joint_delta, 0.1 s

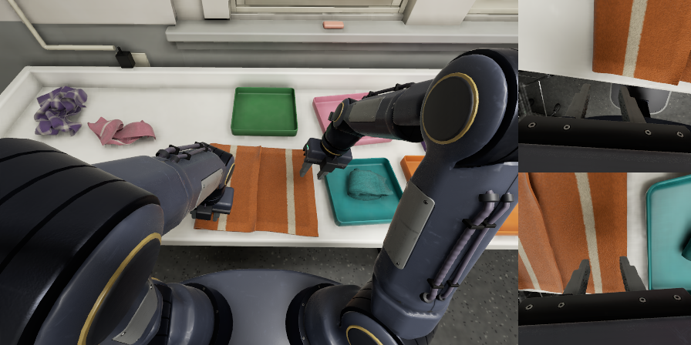R joints -35 31 -39 110 17 46 -10, 429 -150 99, 1 23 -97, -4 -97 -23, 43. L joints 95 -36 114 130 2 46 16, 296 136 111, 1 22 -97, -4 -97 -22, 41. Torso joints 529. Base. Head 0 56. Camera 43 0 680, 56 0 -83, 0 -100 0

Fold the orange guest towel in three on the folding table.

R431468465592455445548500 L524555470523467478469503 B500500500 E500500
